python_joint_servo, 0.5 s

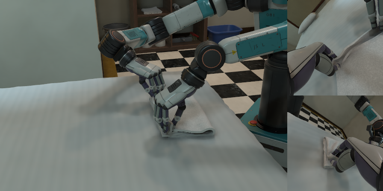R joints 77 49 -42 74 111 -97 -84, 615 -263 37, -5 20 -98, -24 95 21, 11, tips 15 35 120, 22 62 123, 4 61 124, -13 64 122, -30 65 108. L joints 116 5 -106 61 91 -40 13, 758 -119 36, 0 1 -100, -70 72 1, 11, tips 16 -36 121, 22 -62 123, 3 -62 124, -14 -65 121, -30 -66 108. Torso joints 39. Camera 1405 294 490, -72 -55 -43, -59 80 -5
right.servo_j([1.349, 0.851, -0.737, 1.290, 1.943, -1.689, -1.472])
right.gripper.move(0.011)
right.move_thumb(0.015, 0.035, 0.120)
right.move_index(0.022, 0.062, 0.123)
right.move_middle(0.004, 0.061, 0.124)
right.move_ring(-0.013, 0.064, 0.122)
right.move_little(-0.030, 0.065, 0.108)
left.servo_j([2.028, 0.094, -1.852, 1.062, 1.588, -0.706, 0.221])
left.gripper.move(0.011)
left.move_thumb(0.016, -0.036, 0.121)
left.move_index(0.022, -0.062, 0.123)
left.move_middle(0.003, -0.062, 0.124)
left.move_ring(-0.014, -0.065, 0.121)
left.move_little(-0.030, -0.066, 0.108)
torso.move(0.039)

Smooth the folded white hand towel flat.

right.servo_j([1.379, 0.846, -0.731, 1.263, 1.944, -1.719, -1.470])
right.gripper.move(0.046)
right.move_thumb(0.015, 0.017, 0.122)
right.move_index(0.021, 0.079, 0.123)
right.move_middle(0.004, 0.077, 0.123)
right.move_ring(-0.013, 0.079, 0.120)
right.move_little(-0.027, 0.080, 0.107)
left.servo_j([2.032, 0.070, -1.826, 1.016, 1.610, -0.735, 0.184])
left.gripper.move(0.047)
left.move_thumb(0.015, -0.016, 0.122)
left.move_index(0.021, -0.078, 0.123)
left.move_middle(0.004, -0.079, 0.123)
left.move_ring(-0.012, -0.079, 0.119)
left.move_little(-0.028, -0.080, 0.107)
